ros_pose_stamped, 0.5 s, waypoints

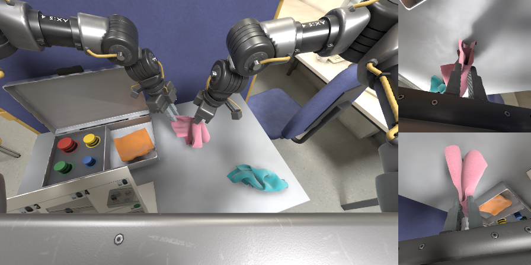R 463 3 175, 12 37 -92, -95 32 0, 12. L 490 92 155, -11 -32 -94, 95 -31 0, 13. Base. Head 0 56. Camera 122 0 597, 56 0 -83, 0 -100 0
right_pose: {position: {x: 0.4633, y: 0.0034, z: 0.1748}, orientation: {x: -0.572, y: 0.796, z: 0.116, w: 0.160}}
right_gripper: {position: 0.0117}
left_pose: {position: {x: 0.4904, y: 0.0921, z: 0.1548}, orientation: {x: 0.798, y: 0.577, z: -0.141, w: 0.099}}
left_gripper: {position: 0.0131}
base: {forward: 0.0000, left: 0.0000, turn_left: 0.000}
head: {pan: -0.002, tilt: 0.981}

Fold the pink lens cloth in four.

right_pose: {position: {x: 0.5142, y: -0.0230, z: 0.2037}, orientation: {x: -0.639, y: 0.766, z: 0.034, w: 0.065}}
right_gripper: {position: 0.0065}
left_pose: {position: {x: 0.5258, y: 0.0593, z: 0.1534}, orientation: {x: 0.738, y: 0.615, z: -0.200, w: 0.190}}
left_gripper: {position: 0.0074}
base: {forward: 0.0001, left: 0.0000, turn_left: 0.001}
